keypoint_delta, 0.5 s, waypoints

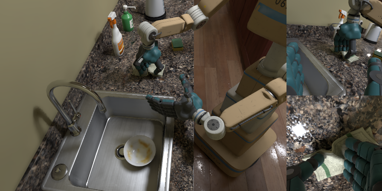R -17 747 821, 1 99 14, -82 -8 57, 48, tips 0 -38 180, 43 36 183, 14 36 183, -14 36 183, -43 36 183. L 63 661 567, -57 11 81, 78 -23 58, 156, tips 0 97 180, 43 -93 183, 14 -93 183, -14 -93 183, -43 -93 183. Camera 1650, -6 77 64, 100 8 0

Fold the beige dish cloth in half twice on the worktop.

R494502504516501489488499510t500489501i500509500m500506500r500506500l500506500 L500500500
